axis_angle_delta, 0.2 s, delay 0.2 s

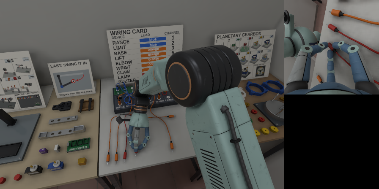R 313 170 17, -68 23 -70, 66 -23 -72, 15, tips 0 -19 147, 13 3 145, -13 4 145. Base. Camera 63 195 598, 68 -13 -72, -19 -98 0

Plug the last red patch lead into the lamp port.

position: -0.3 0.1 -0.2; gripper: 1.5; thumb: 0.0 -0.1 0.0; index: 0.0 0.1 0.0; middle: 0.0 0.1 0.0
